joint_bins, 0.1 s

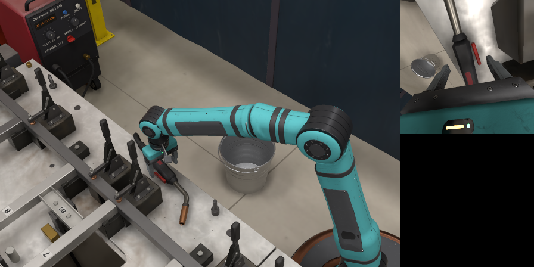R joints 27 15 99 0 66 27, 702 -328 796, 0 0 -100, 81 58 0, 86. Camera 515 750 2146, 3 -67 -74, -100 1 -5

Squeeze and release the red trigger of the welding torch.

128 129 130 128 126 128 198
